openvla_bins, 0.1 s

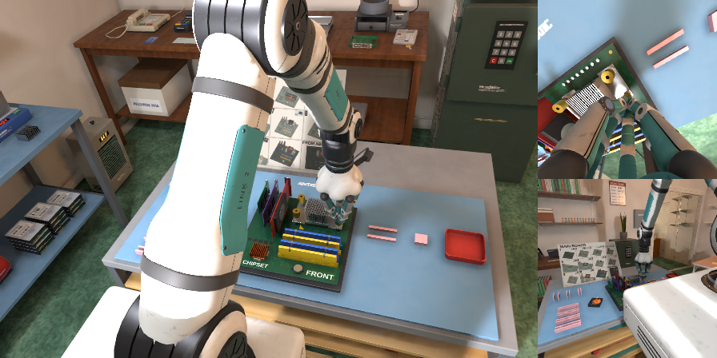R 164 82 959, 10 75 66, -23 66 -71, 1, tips 0 -8 148, 5 -1 149, 6 9 152, -3 6 150, -7 -2 150. Base. Camera 792, -10 -75 -65

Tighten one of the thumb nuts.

128 123 125 128 128 128 65 128 128 128 128 128 128 128 128 128 128 128 128 128 128 128 128 128 128
